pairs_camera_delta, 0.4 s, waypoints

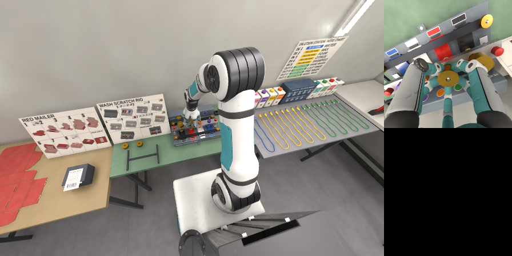R -9 -43 892, -4 52 85, -45 -77 45, 37, tips 0 -27 145, 25 -8 146, 16 21 146, -15 21 145, -25 -8 145. Base. Head -14 54. Camera 837, 0 -58 -81

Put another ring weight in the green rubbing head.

position x=+0 y=+3 z=+4 grip=-15 thumb thumb_x=+0 thumb_y=+20 thumb_z=-10 index index_x=-30 index_y=+7 index_z=-18 middle middle_x=-21 middle_y=-23 middle_z=-18 ring ring_x=+21 ring_y=-21 ring_z=-17 little little_x=+28 little_y=+9 little_z=-17 | base forward=+0 left=+0 turn_left=+0.0
